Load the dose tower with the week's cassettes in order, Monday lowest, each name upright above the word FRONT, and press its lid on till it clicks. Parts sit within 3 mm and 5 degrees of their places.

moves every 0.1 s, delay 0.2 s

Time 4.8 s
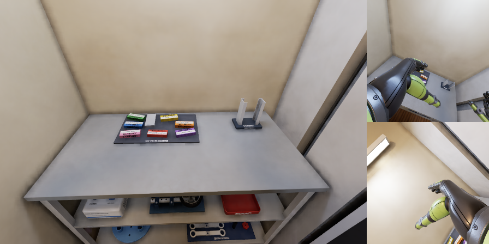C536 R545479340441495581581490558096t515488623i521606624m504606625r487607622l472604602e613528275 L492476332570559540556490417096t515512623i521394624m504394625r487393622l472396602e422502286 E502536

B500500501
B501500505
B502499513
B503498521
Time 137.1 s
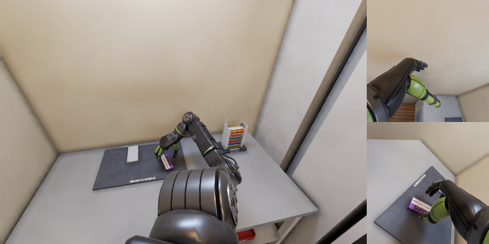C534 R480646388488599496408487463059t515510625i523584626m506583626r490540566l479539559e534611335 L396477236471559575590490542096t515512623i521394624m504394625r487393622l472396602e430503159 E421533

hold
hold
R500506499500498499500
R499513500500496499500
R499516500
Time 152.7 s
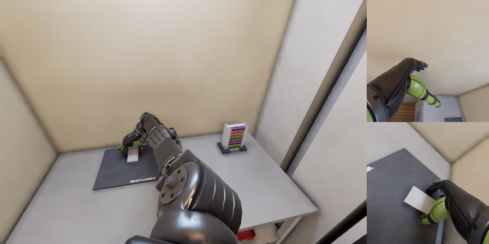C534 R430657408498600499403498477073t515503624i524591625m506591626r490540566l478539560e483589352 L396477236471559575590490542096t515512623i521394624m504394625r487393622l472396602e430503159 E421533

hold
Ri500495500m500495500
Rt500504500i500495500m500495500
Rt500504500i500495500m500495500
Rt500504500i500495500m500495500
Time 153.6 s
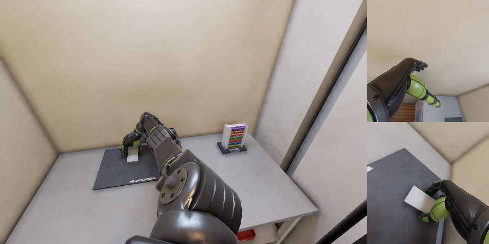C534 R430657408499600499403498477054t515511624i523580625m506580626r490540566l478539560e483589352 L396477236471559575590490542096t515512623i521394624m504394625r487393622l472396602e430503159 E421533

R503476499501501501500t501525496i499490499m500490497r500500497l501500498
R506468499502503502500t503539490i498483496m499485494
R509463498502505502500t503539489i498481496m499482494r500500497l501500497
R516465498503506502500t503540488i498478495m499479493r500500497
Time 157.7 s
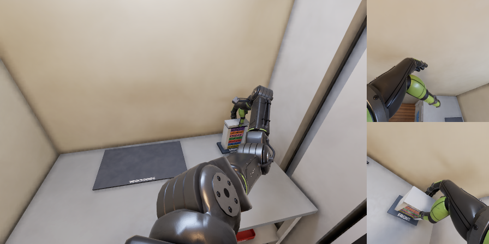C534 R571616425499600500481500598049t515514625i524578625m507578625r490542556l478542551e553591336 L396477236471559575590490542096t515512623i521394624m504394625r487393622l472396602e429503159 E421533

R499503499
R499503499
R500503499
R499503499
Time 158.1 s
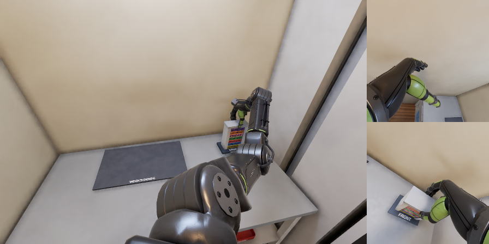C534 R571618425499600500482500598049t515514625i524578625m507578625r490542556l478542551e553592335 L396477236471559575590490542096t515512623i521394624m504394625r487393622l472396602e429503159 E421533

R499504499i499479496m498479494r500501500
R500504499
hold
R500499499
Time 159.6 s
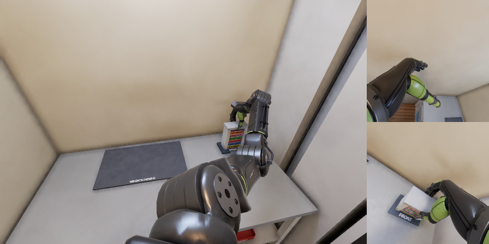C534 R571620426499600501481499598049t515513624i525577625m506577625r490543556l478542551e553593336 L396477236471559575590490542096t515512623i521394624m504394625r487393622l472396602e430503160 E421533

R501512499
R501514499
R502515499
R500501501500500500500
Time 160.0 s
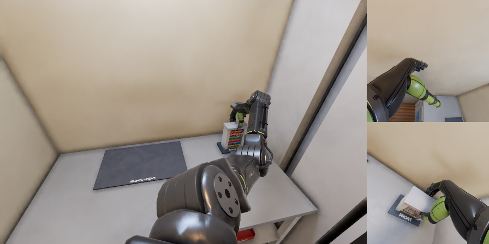C533 R571621426499600501481499598049t515513624i525577625m506577625r490543556l478542551e553594336 L396477237471559576590490542096t515512623i521394624m504394625r487393622l472396602e430503161 E421533

hold
R500502502
hold
hold
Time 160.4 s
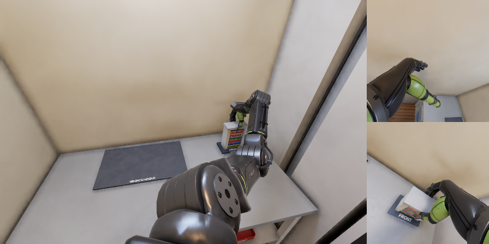C534 R571621426499600501481499598049t515512624i525576625m506576625r490543556l478542551e553594335 L396477237471559575590490542096t515512623i521394624m504394625r487393622l472396602e430503160 E421533

hold
R500499500
R500496500
R500496501
hold
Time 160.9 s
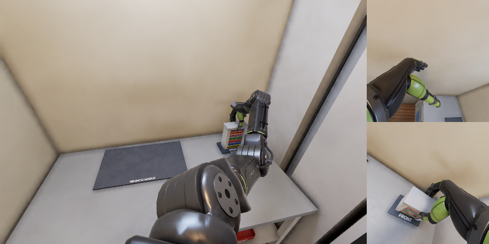C534 R571621426499600501481499598049t515512624i525576625m506576625r490543556l478542551e553594336 L396477237471559575590490542096t515512623i521394624m504394625r487393622l472396602e430503160 E421533

hold
hold
hold
Rt502532493i498486497m500486495
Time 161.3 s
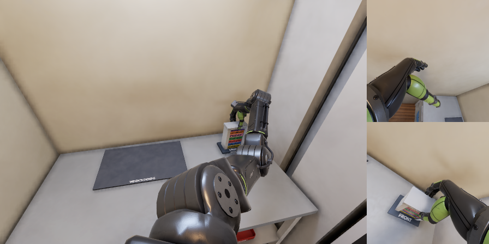C534 R571620426499600501481499598049t515512624i525576625m506576625r490543556l478542551e553593335 L396477236471559575590490542096t515512623i521394624m504394625r487393622l472396602e430503159 E421533

R499497500t500511499i499495499m500495499
R499498500t500499500i500501500m500501500
R499497500t500497500i500503500m499503500
R500491500t500496500i500505500m499505500
R499482499t500488499i500516500m500516500r500498503l501498502
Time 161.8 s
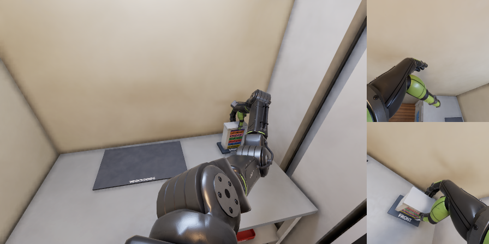C534 R571620426499600501481499598054t515509624i525578625m506578626r490543556l478542551e553594335 L396477236471559575590490542096t515512623i521394624m504394625r487393622l472396602e429503159 E421533

R498473498502500499500t500487499i500515500m501515500r500498506l500499503
R498466496505500497500t500493500i499510500r500498506l501498505
R496465490510500495500t500500501r500500502l500499503
R493468485514500494500r500500502l501498503
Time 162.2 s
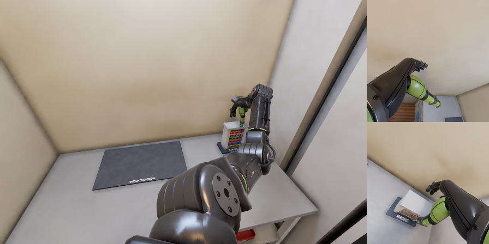C534 R571612426501600504481497598081t515497624i525593625m506593626r490541560l478541554e554592335 L396477236471559575590490542096t515512623i521394624m504394625r487393622l472396602e429503159 E421533

R491475482513500494500t500502500r500500502l501499503
R491480481511500495500
R492484482507500497500r500500502
R493489486504500499500r500500502l500500501
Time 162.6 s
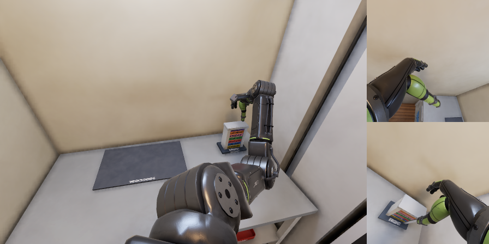C534 R568599420510597522480480596080t515499625i524594626m506594626r490540564l479539558e556598329 L396477236471559575590490542096t515512623i521394624m504394625r487393622l472396602e429503159 E421533

R496494492
hold
R499498499
hold
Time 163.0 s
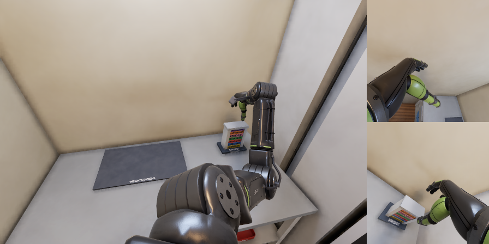C534 R566595416512595528480475595080t515499624i524594626m506594626r490540566l479539559e556603324 L396477236471559575590490542096t515512623i521394624m504394625r487393622l472396602e429503159 E421533

hold
hold
hold
hold
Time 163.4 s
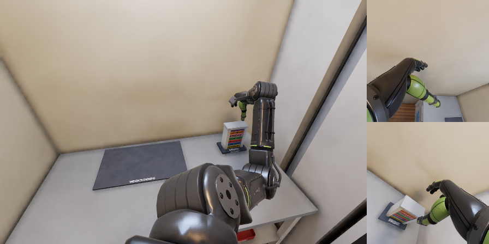C534 R566595416511595528480475595080t515499624i524594626m506594626r490540566l479539559e556603324 L396477236471559575590490542096t515512623i521394624m504394625r487393622l472396602e429503159 E421533

hold
hold
hold
hold
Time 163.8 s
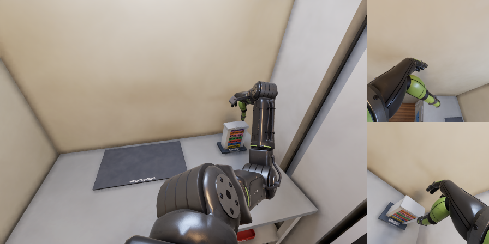C534 R566595416511595528480475595080t515499624i524594626m506594626r490540566l479539559e556603324 L396477236471559575590490542096t515512623i521394624m504394625r487393622l472396602e429503159 E421533

done
